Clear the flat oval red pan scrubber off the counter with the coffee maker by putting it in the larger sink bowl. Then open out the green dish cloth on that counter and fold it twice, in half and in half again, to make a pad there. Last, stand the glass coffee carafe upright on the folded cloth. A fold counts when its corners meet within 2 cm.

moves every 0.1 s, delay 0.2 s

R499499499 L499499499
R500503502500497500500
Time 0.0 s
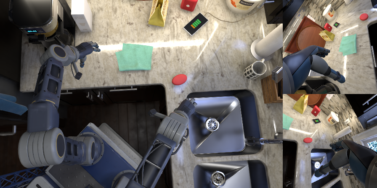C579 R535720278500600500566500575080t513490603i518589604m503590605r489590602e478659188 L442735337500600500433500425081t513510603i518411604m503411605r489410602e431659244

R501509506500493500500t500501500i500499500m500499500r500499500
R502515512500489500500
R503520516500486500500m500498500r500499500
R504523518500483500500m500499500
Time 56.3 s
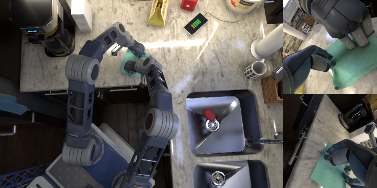C579 R484793337500600499409500541000t514536602i517548604m503550604r489546603e515702262 L492794361500600499404501528001t513464602i517451604m503451604r490454602e445698311

R499481498 L499480499i500509497
R497480500 L497479500
R495479501 L495480501
R490475502 L491475503
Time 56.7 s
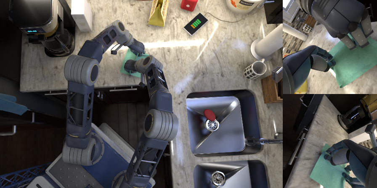C579 R484788337500600499409500541000t513536602i517548604m503549604r489546603e513698260 L492788361500600499404500528000t513464602i517451604m503452604r490454602e444695309

R485472504 L486472504
R481473506 L481473505
R478478507 L477477507
R475486508 L475485509
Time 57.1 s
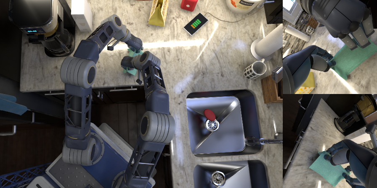C579 R479777339500600499409500541000t513536602i517548605m503549604r489546603e508694259 L487777363500600499404500528000t513464602i517451604m503452604r490454602e441690306

R474493509 L474494509
R478498507 L478499507
R484500504 L484500504
R492500502 L492499502
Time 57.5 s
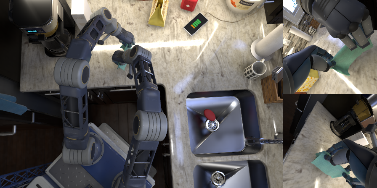C579 R468772343500600499409500541000t513536602i517548605m503549604r489546603e502694261 L476772367500600499404500528000t513464602i517451604m503452604r490454602e436690306

hold
hold
hold
hold
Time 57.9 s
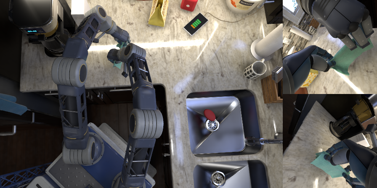C579 R465772344500600499409500541000t513536602i517548605m503549604r489546603e501695262 L473772368500600499404500528000t513464602i517451604m503452604r490454602e435691307

hold
R504503497501500502500 L503503497501500501500
R508507496502500504500 L507508496502500503500
R512512495502500506500 L512511495502500506500
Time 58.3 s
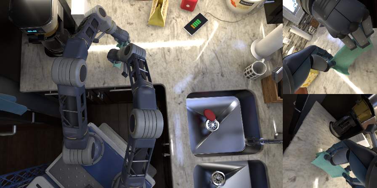C579 R465772344500600499409500541000t513536602i517548605m503549604r489546603e502695262 L474772368500600499404500528000t513464602i517451604m503452604r490454602e436691306

R513514493503500507500 L514513493503500507500
R516514493503500508500 L516514492503500508500
R517513493503500508500 L517513493503500508500
R518513492503500508500 L518512492504500508500
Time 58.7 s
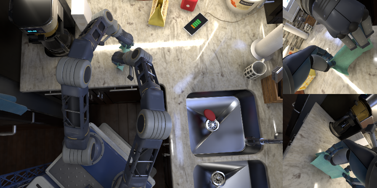C579 R470778342490599503409490541000t513536602i517548605m503549604r489546603e512698261 L479778366491600503404490528000t513464602i517451604m503452604r490454602e442690305

R519512492503500509500 L518511492504500509500
R520511492503500510500 L519510492504500510500
R519509492504500509500e527515493 L520510492503500509500
R517508492503500508500 L518508492503500508500
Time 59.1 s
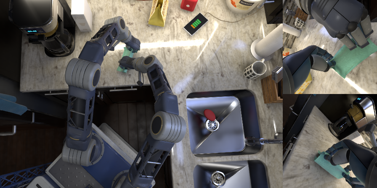C579 R478784339477597507412476540000t513537602i517548605m503549604r489546603e526705258 L486784363478597508407476527000t513464602i517451604m503452604r490454602e451690303

R516508492502500506500 L516508492503500506500
R516508493502500506500 L515508493502500506500
R515508493502500506500 L515507493502500506500
R512506494502500505500 L513506494502500505500
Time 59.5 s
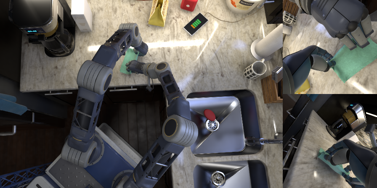C579 R485788336467594512415465539000t513537602i517548605m503549604r489546603e535711255 L494788360467594512410465526000t513464602i517451604m503452604r490454602e460691301

R509504496502500503500t501512495 L509504495502500503500t501487495
Rt501506497i500495498m501500500r500503500 L504501498t501494497i500504498m500499500r500497500
R501500499t500493501i500503500m500505501r500508500 Lt500506501i500496500m500494501r500492500
R500499499500500500500t499485502i500509500m500509501r500512500 L500499499500500500500t499515502i500491501m500491501r500492499
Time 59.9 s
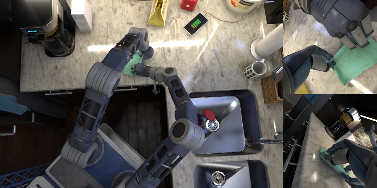C579 R490790335461591514418458538000t513537602i517548605m503549604r489546603e540715253 L499790358461591514412458525000t513464602i517451605m503451604r490454602e465692300

Rt499483502i500511501 Lt499517502i500490501m500492501r500492500
Rt499489502i500507501 Lt499511502i500494501r500493500
R499499499
Rt500499500 Lt500501500r500498500
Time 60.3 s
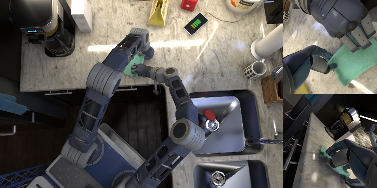C579 R491790334461591514418458538022t513522604i517557605m503558605r489558603e540715253 L499790358461591514412458525023t512478604i517442605m503442605r490444602e465693300

R500499499 L500499499
R504498497499500497500 L504498497499500497500
R509497496497500493500 L508497496497500493500
R512496494496500489500 L511496495496500490500e493501505
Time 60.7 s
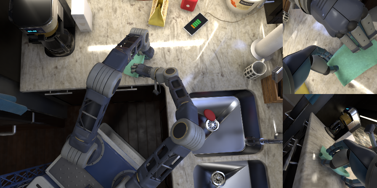C579 R491790334462592514417460538026t513520604i517559605m503559605r489559603e539714253 L500790358462592514412460525026t512480604i517441606m503442605r489441602e465692300

R515494493495500486500 L514495494495500487500
R511484495494500484500 L511488494495500486500
R505473496494501483500t500501500i500499500 L503480497495499485500
R505468492495507486500 L490475502496497485500
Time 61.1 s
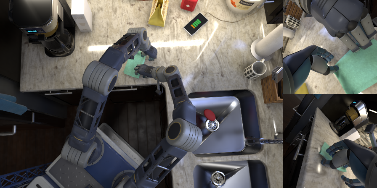C579 R497787332481598506411480541026t513520604i517558605m503559605r489559603e532703253 L505788356479598507406478527026t512480604i517441606m503441605r489441602e459692302

R508468487496513490500 L476476506497494487500
R510473485497515493500m500499500 L464480508498491489500
R509480487498513495500 L456486510499488491500t500499500i500501500
R505489492499507497500 L452488511499487492500
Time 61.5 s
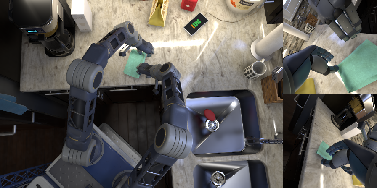C579 R501774327498600501417498556024t513521604i517558605m503558605r489559603e521686245 L497778358499600501402498519026t512480604i517441606m503441605r489441602e445687302

L452488511499487493500r500501500
R500499499 L453488511499487493500m500501500
L455489510500488493500
L462490508500490494500
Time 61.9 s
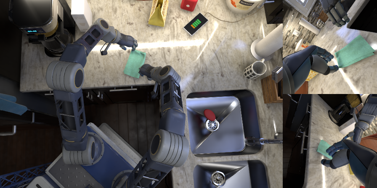C579 R503772325501600500421500561024t513521604i517558605m503558605r489559603e519683242 L477773363510599501401510499025t512479604i517442606m503442605r490442602e431684300

L471493505500492495500e487499497
L484496503500495497500
L495498500
hold
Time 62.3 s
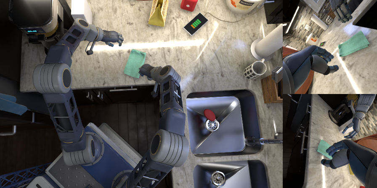C579 R503772325501600500420500561024t513521604i517558605m503558605r489559603e519683242 L464770366517598503402517487024t512479604i517442606m503442605r490442602e424683298

hold
Ri500501500 L500499499
Rt513504500i501509501m500504502
Rt533521493i502529498m500519504r500510502
Rt542537481i504549487m500546498r499527500
Rt529549468i504549477m500558485r497550488
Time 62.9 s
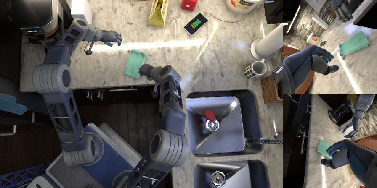C579 R503772325501600500420500560026t520523605i518564606m503560606r489559603e519683242 L464770366517598503402517487024t512479604i517442606m503442605r490442602e424683298

Rt501549463i503529482m500547479r497547482
Rt490532476i501513489m501522486
Rt492512490i500505494m501509491r499511491
Rt497502499i500496502m500501499r499506494
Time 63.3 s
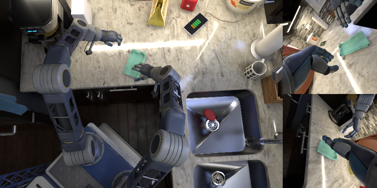C579 R503772325501600500420500560028t556578569i522616587m503622593r486612591e519683242 L464770366517598503402517487024t512479604i517442606m503442605r490442602e424683298

Rt501499501i498477511m500485508r500495503
Rt503497502i498460508m500462512r502474511
Rt504496502i498461501m500454503r503457507
Ri499474494m500464495r502462499
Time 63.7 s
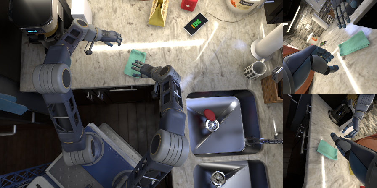C579 R503772325501600500420500561012t551584565i521602593m504616596r486614588e519683242 L464770366517598503402517487024t512479604i517442606m503442605r490442602e424683298

Rr501477495
Ri500496497m500493497
Rr501494497
R499499499500501501500 L499498497t500502500i500498500m500498500r500498500
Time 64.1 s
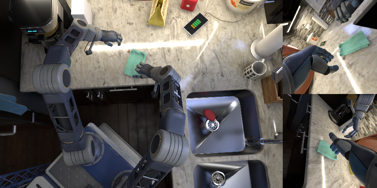C579 R503772325501600500420500561000t554580567i519568589m504572594r488570591e519683242 L464770366517598503402517487024t512479604i517442606m503442605r490442602e424683298

R496498499500504506500 L497493487500497501500
R493497500499507511500 L495487474499493502500t500504500i500496500m500496500r500496500
R491496501499511517500 L492480461499490502500
R487495501499514522500 L489476452499487503500t500504500i500495500m500495500r500495500
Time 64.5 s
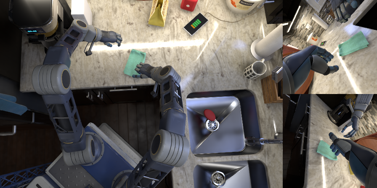C579 R502771325494600500423496564000t554580567i520568588m504571594r489566589e521684242 L463768363516599503403516484028t512481604i517441606m503441605r489440602e424678293

R486495500499515523500 L486474449499486504500r500497500
R486496500500515523500 L483475449498486504500t500505500i500496500m500496500r500496500
R486496501500515524500e527515492 L475477451498485503500m500497500r500497500
R485496501499516524500 L466479454498484503500t500505500i500496500m500496500r500496500
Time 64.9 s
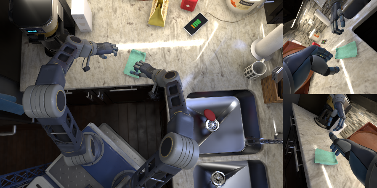C579 R495769326463593503443475578000t554580567i520568588m504571594r489566589e531689239 L458758343511599504407511465037t512485604i517435606m503436605r489435602e427664267

R484497501499516523500 L456483459498484502500r500497500
R483498501500515523500 L451486465498485502500t500504500i500495500m500496500r500496500
R482498501500512520500 L456489472498487502500
R481498501500510516500 L463492478498489501500
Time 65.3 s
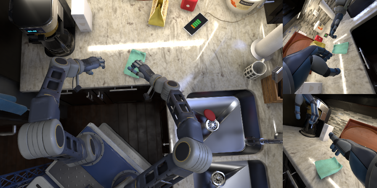C579 R487768328435575514475461588000t554580567i520568588m504571594r489566589e545700235 L441750324506600504418507443046t512490604i517431606m503431605r489431602e430659243

R480497501500509515500 L465493480499491501500t501502500i500498500m500498500r500498500
R477497500499509516500e502514509 L463492479499490501500t501503500i500498500m500497500r500497500
R473497501499511517500e483492520 L461492478499489501500
R470497503499512517500 L458491477498488502500t500504500i500497500m500496500r500496500
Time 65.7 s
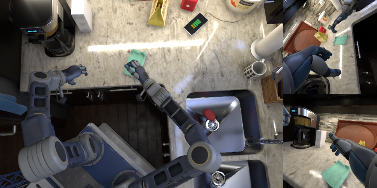C579 R479766329421556525499458591000t554580567i520568588m504571594r489566589e553713235 L425747314504600503429505430052t512493604i517428606m503428605r489428602e433659234

R466498504499514519500 L453490473498487502500
R461499504499515522500e474509537 L449489471498486502500t500505500i500496500m500496500r500496500
R459499504499516523500e466510542 L455491474499488501500r500497500
R459498504499516524500e464518543 L467493480499491501500t500505500i500495500m500496500r500496500
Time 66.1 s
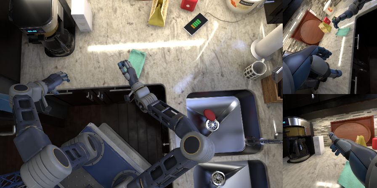C579 R464765331414532540528463589000t554580567i520568588m504571594r489566589e543713248 L405743303501600501444502417060t513497604i517425606m503424605r489424602e435659229

R458498504499516524500e467532542 L482496489499495501500t500503500r500497500
R458498504499515523500e467541539 Lt500504500i500496499m500495500r500496500
R463498504500513520500e474551532 Lm500497500r500497500
R468499504500512517500e480564525 Li500498500
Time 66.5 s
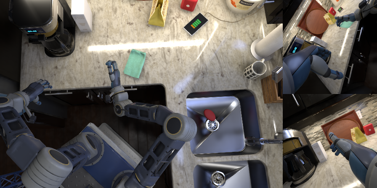C579 R446763334420503560558481579000t554580567i520568588m504571594r489566589e529725267 L393741296500600500454500411069t513502604i518419606m503420605r489420602e435659229

R471499505500510515500e479563519 Lt500503500i500497500m500497500r500497500
R468500509500507511500e470547516 Le501500502
R463501514500504506500e465531515 Lt500504500i500496500m500496500r500496500
R461502518e462519513 Lr500497500
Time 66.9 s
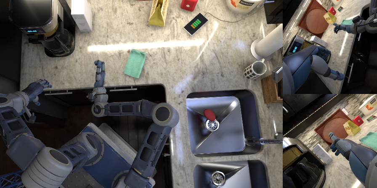C579 R433763337433485572573498568000t554580567i520568588m504571594r489566589e518750276 L393741297500600500454500411077t512506604i518416605m503416605r489416602e435660229

R464504519e465514510 Lt500504499i500496499m500496500r500495500
R471502516e472508507
R480502511e480507504
R490501505
